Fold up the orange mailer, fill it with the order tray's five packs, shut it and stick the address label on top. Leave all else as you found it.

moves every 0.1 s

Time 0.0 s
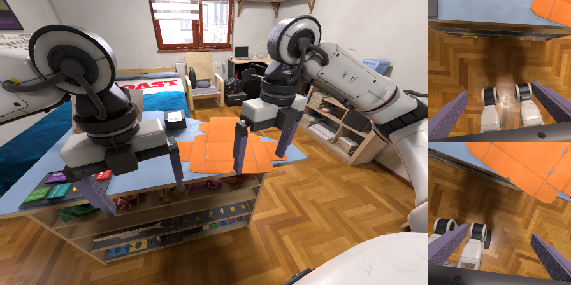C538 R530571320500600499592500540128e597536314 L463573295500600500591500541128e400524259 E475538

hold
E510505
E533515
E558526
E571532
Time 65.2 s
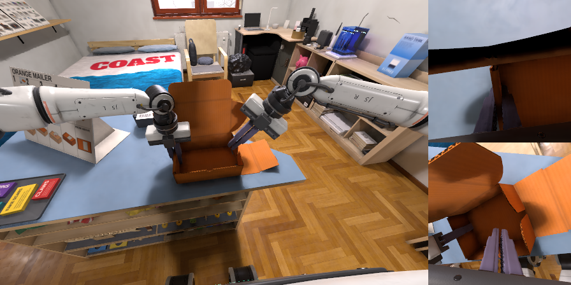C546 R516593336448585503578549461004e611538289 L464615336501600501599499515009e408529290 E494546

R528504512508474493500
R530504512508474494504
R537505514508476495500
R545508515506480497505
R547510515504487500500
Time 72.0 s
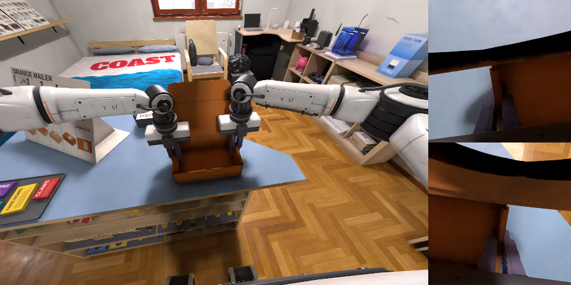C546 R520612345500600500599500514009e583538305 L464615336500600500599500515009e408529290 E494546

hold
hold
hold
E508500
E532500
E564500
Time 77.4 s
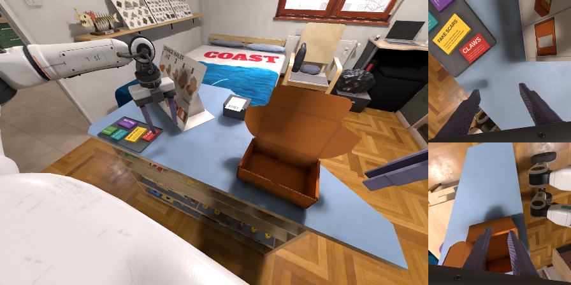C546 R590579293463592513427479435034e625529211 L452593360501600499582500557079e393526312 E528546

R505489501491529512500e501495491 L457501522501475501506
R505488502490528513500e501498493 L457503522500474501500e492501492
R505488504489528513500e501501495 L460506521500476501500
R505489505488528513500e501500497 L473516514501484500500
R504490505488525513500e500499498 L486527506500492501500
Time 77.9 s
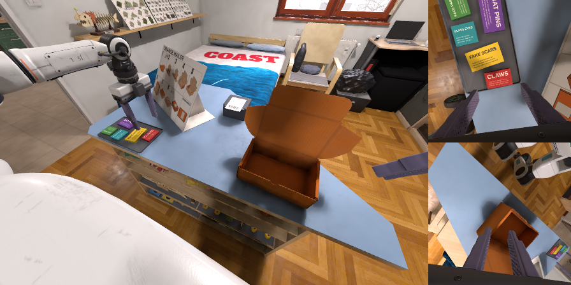C546 R593572295449584520414449495034e626528208 L428597372501600500547500588085e388528309 E528546

R503494503493515508500 L495519503500497501500
L500507501501499500504
R500499500 L501500500501500500500
R500499500500500500500
R500500500
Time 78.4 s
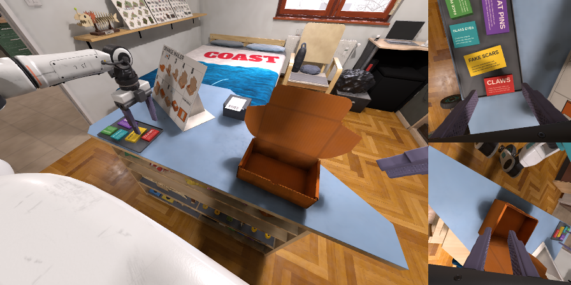C546 R594569296446581522418443510034e626527208 L427601373500600500544500590089e389529309 E528546

L500500500500500500497
hold
hold
hold
hold
R499500500 L500499499
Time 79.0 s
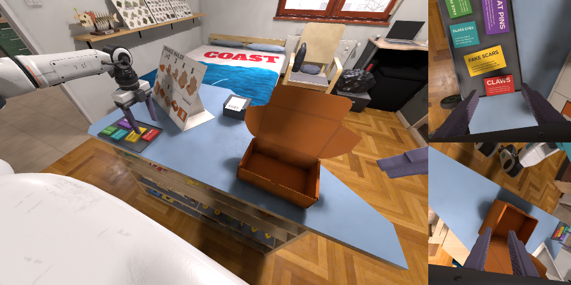C546 R593569296446581522418443510034e626527208 L427601373500600500544500590086e389529309 E528546

hold
hold
hold
R502494502494511506500 L501510500
R503489506488522513500 L502521500500500500504
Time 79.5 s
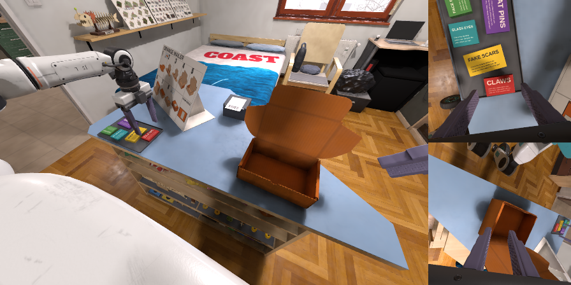C546 R594567297444579524424439522034e626527208 L427604373500600500544500590086e389529309 E528546

R504487509485525516500 L502523500
R503487510485524517500 L502520500
R502487511484524517500 L501518500
R501488513484523517500 L500515500500500500473
R500488514483522517500 L500509501
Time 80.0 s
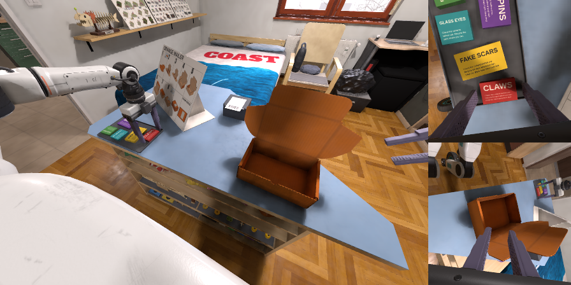C546 R595560303432567530467435568034e625527210 L428614373500600500544501590089e390531310 E528546

R501488515482522517500
R500488518482521517500
R498488520481520517500
R497487523480519518500
R496486525479518518500e492494521
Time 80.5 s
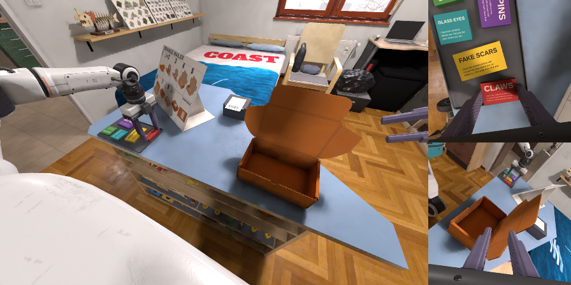C546 R595553315424554535516463592034e623527218 L428614373500600500544500590068e390531310 E528546

R496488527479517518500 L499496500
R495487530479516519500 L499491500
R494488530478515519500 L501483501
R494488528479514518500 L501480501
R496493517487509511500 L500487500
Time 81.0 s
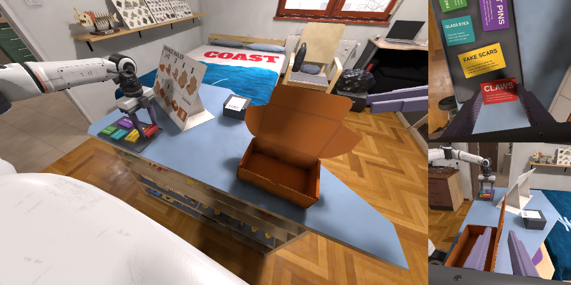C546 R592546330418542538547511588034e617525234 L428607373500600500544500590068e389530310 E528546

L500495500
hold
hold
L503476499500501500500
L509455496500504500500
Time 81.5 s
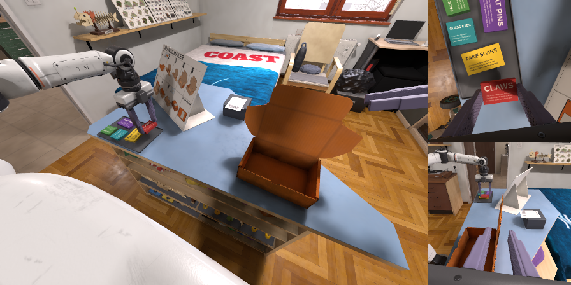C546 R592546330418541539548513587034e616525235 L429599373500600500545500589068e389529309 E528546

L524463486500513500500
L539483477500522500500e505491504
R500500501 L547495474499526500500
L549499473499527500500
L547500473499527500500
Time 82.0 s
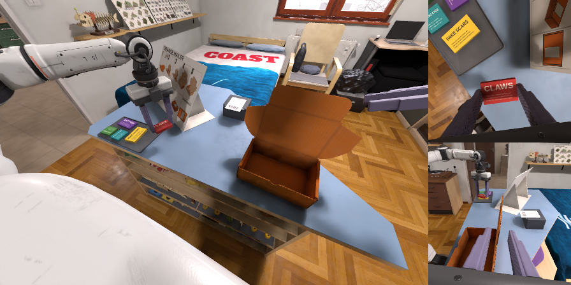C546 R592547331418541539548512587034e616526235 L452592360499600500579500561068e393525312 E528546

L546500474499527499500
L546500474499526499500e519491513
L547500474500526499500e523489514
L548499474500527499500e527489515
L548499475499527499500
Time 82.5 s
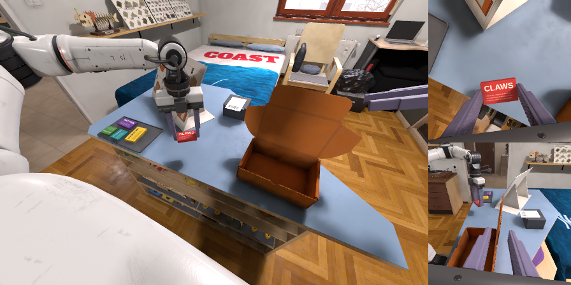C546 R592546331418541539548512587034e616526235 L477592345500600500599500514068e405520320 E528546

L549499476499526500500
L551499477500524499500
L553499479500522499500
L553499480500520499500e548492511
L555500483500517499500
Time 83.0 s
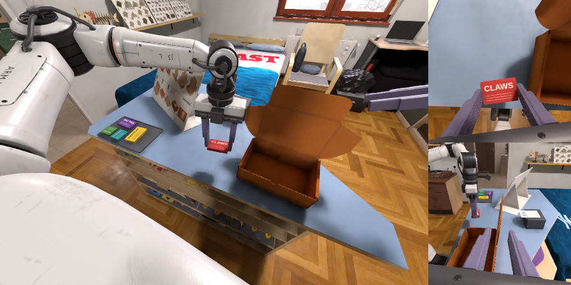C546 R592547331418542539548512587034e616525235 L506592333499600500596500472068e429516328 E528546

L557500487500514499500
L558501490500511499500
L558502492500509499500
L556506492500508499500
L549511493501506499500e548506491
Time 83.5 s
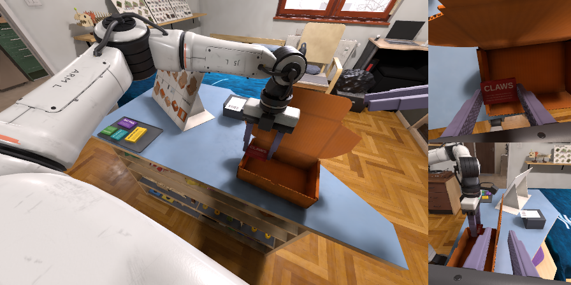C546 R592547331418542539548512587034e616525235 L535593328499600499589500454068e460518328 E528546

L530522496501504499500
L512531499
L502537501
L499536500
L499526500
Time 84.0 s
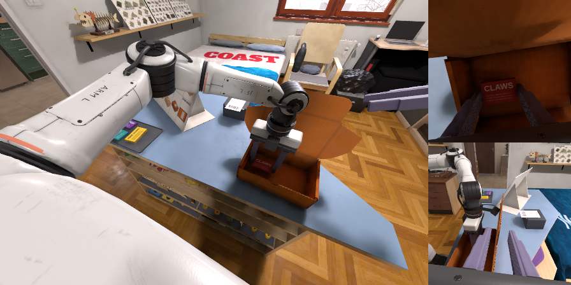C546 R592547331418541539548512587034e616526235 L543611326500600499587500451068e469526327 E528546

L499515500500500500508
L499508501
L500505501500500500514
hold
L500501500
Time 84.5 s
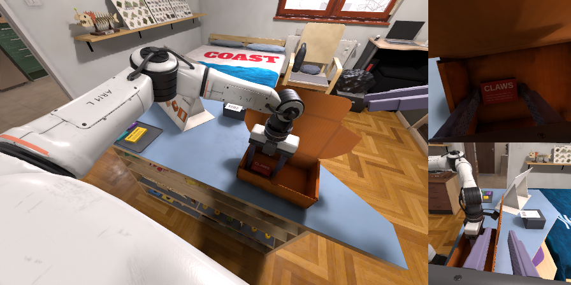C546 R592547331418541539548512587034e616526235 L543614326500600499587500451082e470529327 E528546

hold
hold
hold
L500495500
L500472499
L497450499500499500500
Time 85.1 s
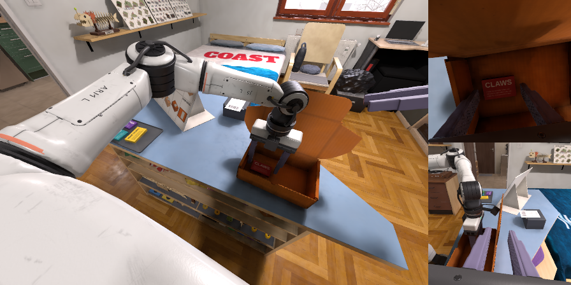C546 R592547331418541539548513587034e616526235 L543606326500600499587500451082e469527327 E528546

L484450505500496500500
L469464512500492500505e468477504
L456483518500488500500
L448496520499486501504
L444501521499486501500
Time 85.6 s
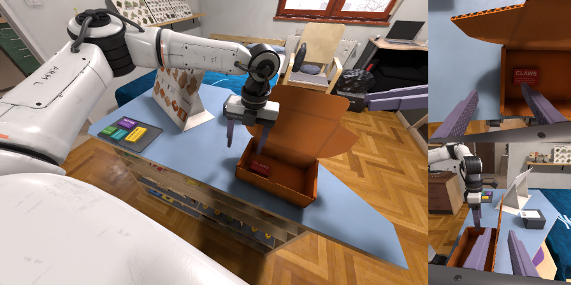C546 R592546331418541539548512587034e616525235 L521593334500600499595499469087e450517329 E528546

L443501520500486501500
L443500519500485501500e447499495
L443500518500485501504
L443499519500484501500
L442499520499482501506
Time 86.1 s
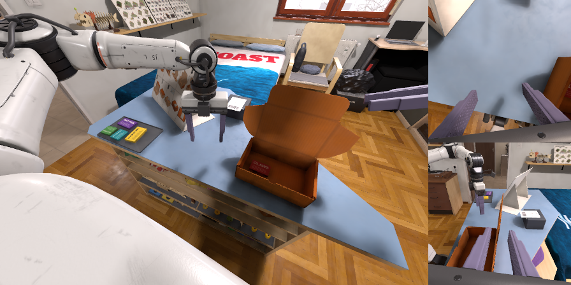C546 R592546331418541539548512587034e616526235 L490593345501600500600499499092e420518326 E528546

L443499521500480501500
L443500520500479501503e459506481
L443500520500477501500e463507480
L443499521500475501503e466509479
L443500521500474501500e471510480
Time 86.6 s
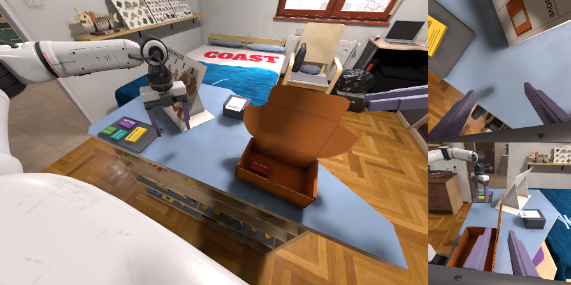C546 R592547331418541539548512587034e616526235 L458593357501600500591499542098e397523316 E528546

L443500521500473501503e475510481
L444501520500472501500e479508482
L445501520500472501503
L445500520500472501500
L446500520501473501503
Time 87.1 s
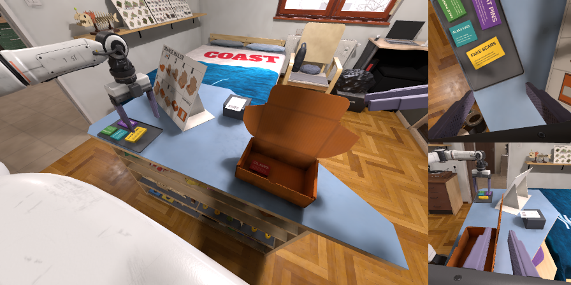C546 R592546331418541539548512587034e616525235 L427593368501600499556500583107e386528306 E528546

L449506519501474501500
L455514518500477501500
L472525512500486501500
L490531505501495501500
L499521501
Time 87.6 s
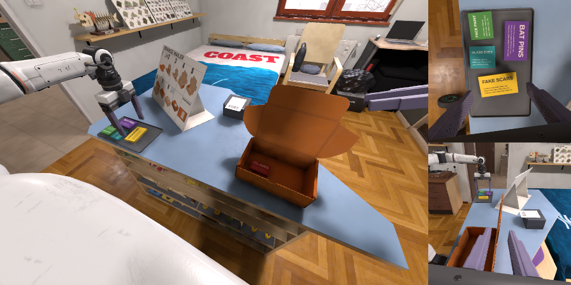C546 R592546331418541539548512587034e616525235 L411604375500600499531501595107e385531305 E528546

hold
L501500500
hold
L500502500
L499511500
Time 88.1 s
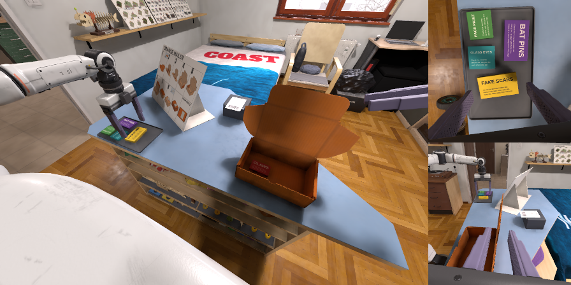C546 R592546331418541539548512587034e616525235 L411605375500600500531500595107e384532305 E528546

L498521500500500500497
L498524500500500500507
L499520500
L499511500
hold
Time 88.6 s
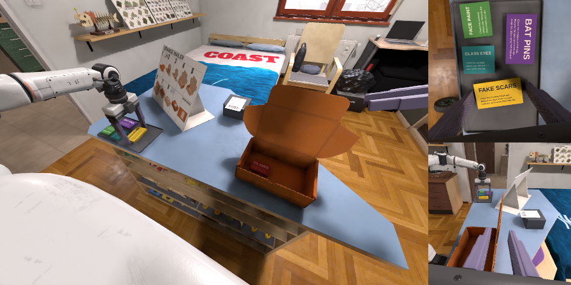C546 R592546331418541539548512587034e616525235 L410615375500600500531500595104e385533305 E528546

L500500500
L500500500500500500475
hold
hold
hold
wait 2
